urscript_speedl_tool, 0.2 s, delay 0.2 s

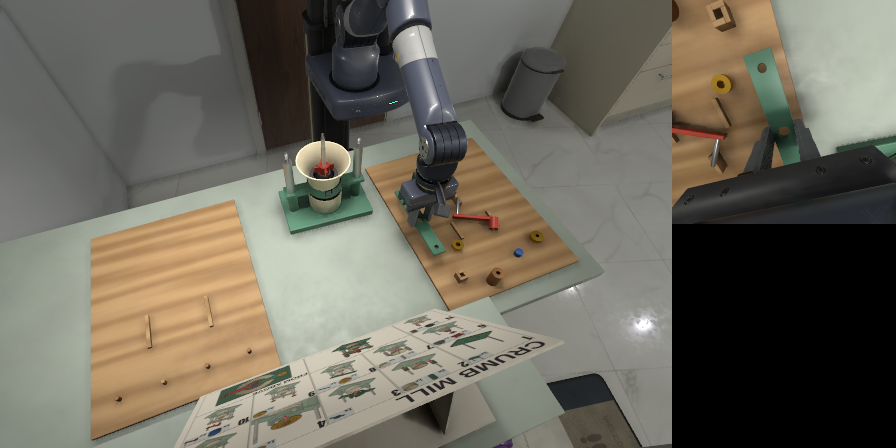R 194 683 498, 0 100 0, -93 0 -36, 30. Base. Camera 1582, 0 82 58, 100 0 0

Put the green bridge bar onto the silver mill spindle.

speedl(in_tool([-0.026, 0.027, -0.111, 0.00, 0.00, -0.44]), a=5)
rq_move(200)
set_base([0.000, 0.000, 0.00])
